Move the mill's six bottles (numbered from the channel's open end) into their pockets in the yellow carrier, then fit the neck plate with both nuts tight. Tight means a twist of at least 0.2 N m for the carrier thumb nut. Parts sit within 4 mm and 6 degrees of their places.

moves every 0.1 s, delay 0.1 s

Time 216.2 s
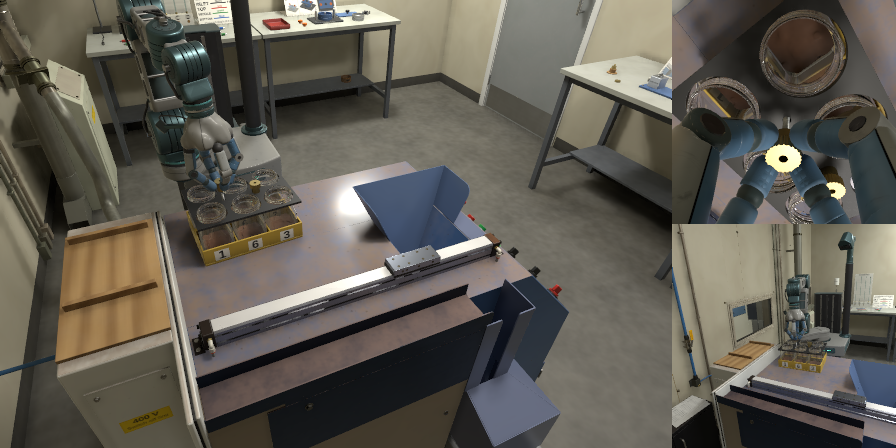C538 R435634459511599494579495561019t500481658i519500657m500519657r481500657e388562522

R500505501
R500505500
R500505500
R501505500500500501500
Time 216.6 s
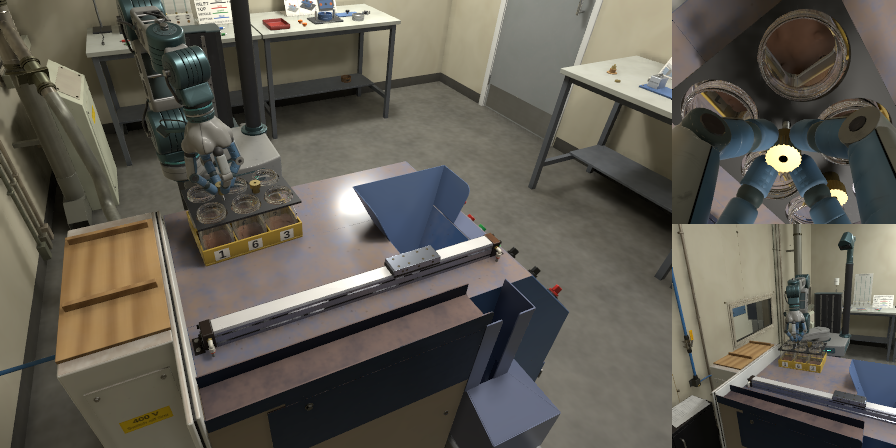C538 R435636459511599494579495561019t500481658i519500657m500519657r481500657e388562521

R501504500501500503500
R501504500502500504500
R501503500503500505500
R501503500503500505500
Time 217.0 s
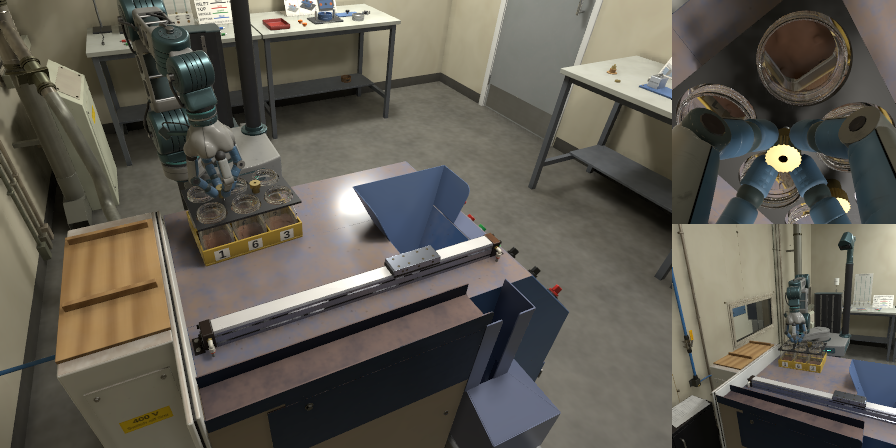C538 R435638459508600496579496561019t500481658i519500657m500519657r481500657e389562520

R501503499503500505500
R500504499502500504500
R500505500
R500505500500500501500
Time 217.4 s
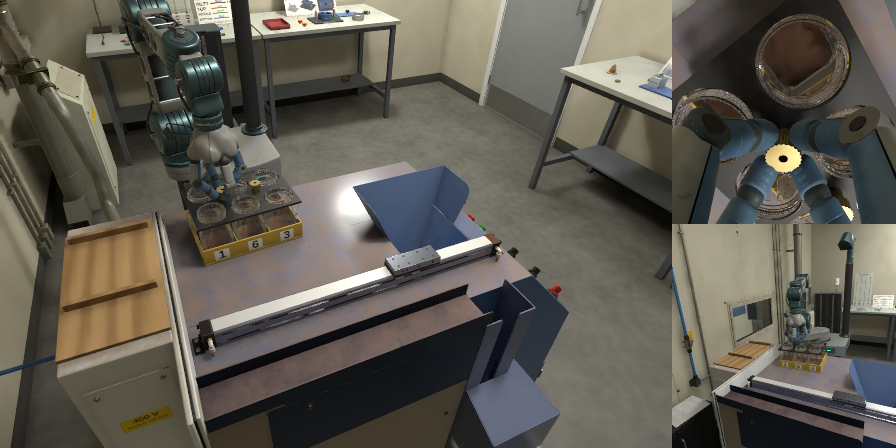C538 R435640458501600500579499561019t500481658i519500657m500519657r481500657e393561516

R500507500
R500500500
Rt500509496i487501494r510501495
hold
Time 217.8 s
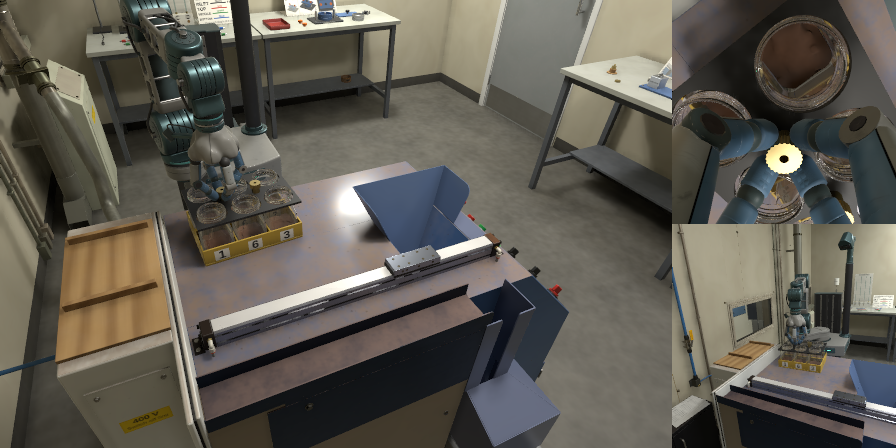C538 R435640459500600500579500561019t500481658i520500657m500519657r481500656e393561516

hold
hold
hold
R500500500500524500500
R500500500500548500500
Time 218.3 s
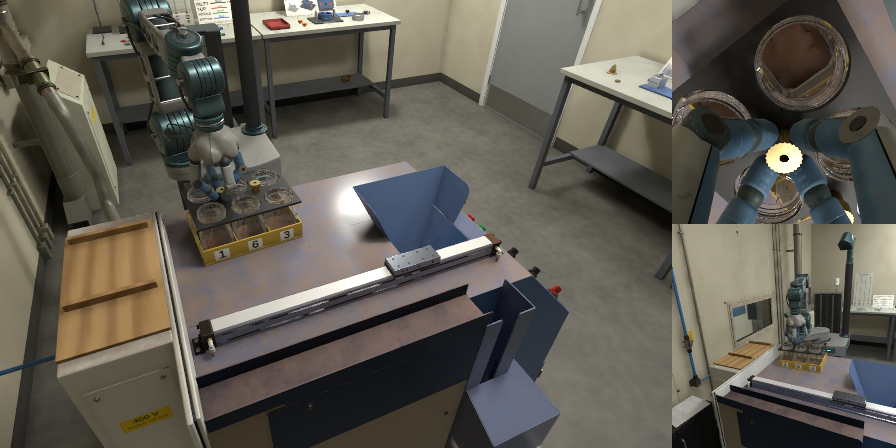C538 R435640459500600500579500561019t500481658i520500657m500519657r481500656e393561516

R500500500500558500500
R500499500501558500500m501486494
R500499500501558500500
R500500500500558501500m501486493
